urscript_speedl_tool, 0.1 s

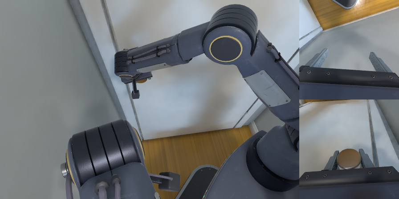R -73 644 487, 13 90 42, -97 20 -12, 51. L -92 436 47, -13 99 -4, -25 -7 -97, 110. Camera 1555, -5 86 51, 100 6 0

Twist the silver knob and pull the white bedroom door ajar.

speedl(in_tool([0.049, -0.010, -0.022, 0.05, -0.04, -0.11]), a=5) # right
rq_move(160) # right
speedl(in_tool([-0.002, -0.004, 0.000, 0.00, 0.00, 0.00]), a=5) # left
rq_move(0) # left
